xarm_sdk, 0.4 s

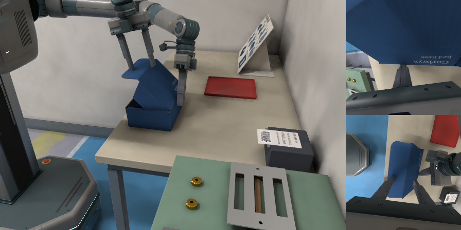R 619 -20 981, 23 0 -97, 97 -1 23, 70. L 756 -20 846, -1 -42 -91, 1 91 -42, 0. Base. Camera 923 -908 1313, -19 85 -50, 98 21 -1
right.set_servo_cartesian([619.0, -19.8, 981.3, 166.9, -0.3, 89.5])
right.set_gripper_position(465)
left.set_servo_cartesian([755.6, -19.7, 845.7, -155.4, -0.2, 179.6])
left.set_gripper_position(0)
base.move(0.0, 0.0, 0.0)

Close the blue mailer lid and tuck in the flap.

right.set_servo_cartesian([618.0, -19.5, 955.6, 165.7, -0.1, 89.4])
left.set_servo_cartesian([755.9, -19.6, 845.5, -155.4, -0.2, 179.6])
left.set_gripper_position(11)
